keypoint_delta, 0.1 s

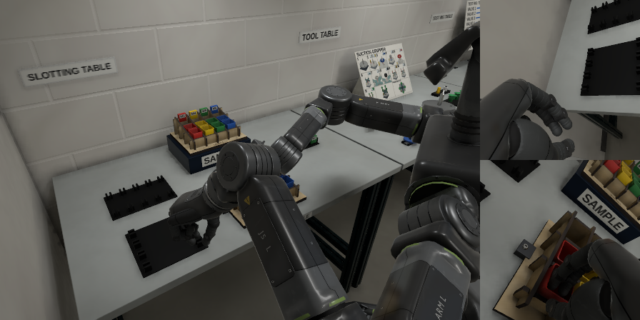R 29 565 694, 0 100 0, -54 0 84, 10, tips 15 34 124, 24 59 126, 6 60 125, -10 42 61, -21 39 56. L -83 432 414, 0 100 0, 93 0 -36, 10, tips 15 -34 125, 24 -59 125, 6 -59 126, -10 -40 66, -21 -39 60. Base. Camera 634, -1 53 85, 100 1 0

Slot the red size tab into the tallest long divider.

R501469502502500496497500503t500500500i500500500m500500500r500498504l500500503 L500500500496500501504500498t500500500i500500500m500500500r500500500l500500500 B500500500
